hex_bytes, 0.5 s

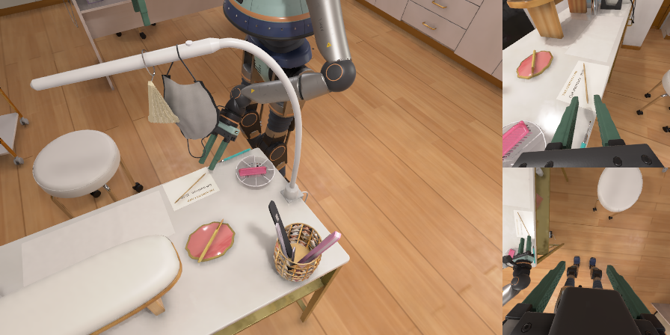R -312 427 875, 0 100 0, -49 0 87, 80. L -138 749 591, -47 65 -60, -79 0 62, 29. Camera 793, 0 79 61, 100 0 0

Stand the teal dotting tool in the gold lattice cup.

8008018008008008000005586A844C605664A379AD
